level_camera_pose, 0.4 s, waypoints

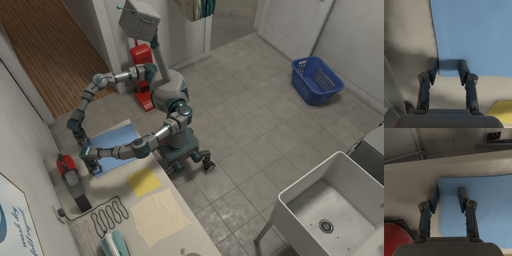R -712 1533 1018, 1 100 1, 87 -1 50, 40. L -592 1532 810, -1 100 0, 86 1 51, 42. Base. Camera 2310, 0 80 60, 100 0 0
R322883505501600501587499550040 L352883453499600500586501551042 B500500500

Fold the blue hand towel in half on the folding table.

R322884505501600500587499550034 L352884453499600500586501551032
